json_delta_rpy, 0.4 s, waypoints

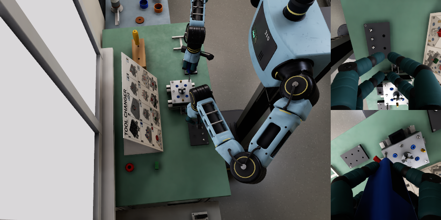R 332 -110 1059, 2 -1 -100, 44 90 0, 18, tips 20 -16 129, 19 18 130, -19 17 130, -19 -17 130. L 340 147 1034, 0 0 -100, 100 -7 0, 3, tips 19 10 131, 19 -10 131, -19 -9 131, -19 10 131. Base. Camera 482 577 2106, -1 -41 -91, -100 8 -2

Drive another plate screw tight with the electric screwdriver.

{"right": {"position": {"x": 0.4, "y": -0.4, "z": -3.5}, "rotation": {"roll": 0.0, "pitch": 0.0, "yaw": -0.2}, "grip": 0.03, "thumb": {"thumb_x": -2.0, "thumb_y": 25.0, "thumb_z": -13.2}, "index": {"index_x": 0.0, "index_y": -38.8, "index_z": -24.9}, "middle": {"middle_x": 0.0, "middle_y": -37.9, "middle_z": -25.0}, "ring": {"ring_x": 2.0, "ring_y": 38.7, "ring_z": -25.8}}, "left": {"position": {"x": 0.6, "y": -0.2, "z": -0.2}, "thumb": {"thumb_x": 0.0, "thumb_y": -0.4, "thumb_z": -0.8}, "index": {"index_x": 0.0, "index_y": 0.6, "index_z": 0.1}, "middle": {"middle_x": 0.0, "middle_y": -0.1, "middle_z": 0.1}, "ring": {"ring_x": 0.0, "ring_y": -0.1, "ring_z": 0.0}}, "base": {"forward": 0.0, "left": -0.1, "turn_left": 0.0}}
